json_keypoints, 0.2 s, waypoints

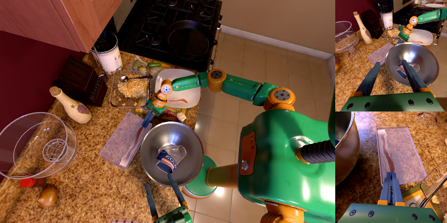R 512 -74 21, 27 58 -77, 90 -43 0, 2. L 379 158 233, 50 -64 -58, -79 -62 0, 64. Camera 400 152 757, 3 -41 -91, -96 -26 8
{"right": {"points": [480.1, -143.5, 113.1, 502.5, -69.6, 20.6, 522.2, -78.9, 20.5]}, "left": {"points": [318.8, 234.7, 302.6, 345.9, 131.8, 233.1, 411.8, 183.5, 232.7]}}

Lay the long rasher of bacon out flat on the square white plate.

{"right": {"points": [480.1, -139.2, 135.9, 506.2, -63.7, 45.7, 524.4, -72.9, 45.6]}, "left": {"points": [319.2, 234.6, 302.5, 346.3, 131.7, 232.9, 412.2, 183.5, 232.5]}}
